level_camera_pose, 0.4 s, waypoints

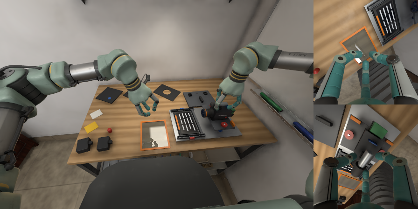R 321 407 392, 0 100 0, 10 0 -99, 53, tips 0 -33 147, 30 18 147, -30 18 147. L -32 396 347, 34 94 4, 94 -34 9, 20, tips 0 18 147, 16 -9 147, -15 -9 147. Base. Head -6 46. Camera 1345, 0 72 69, 100 0 0
R580602348500600500510500401053t500500500i500500500m500500500 L492599337534594504594466509020t500500500i500500500m500500500 B500500500 E500500

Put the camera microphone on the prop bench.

R580602348500600500510500401035t500510500i492495500m508495500 L492599337534594504593466509020m500501500 E500499
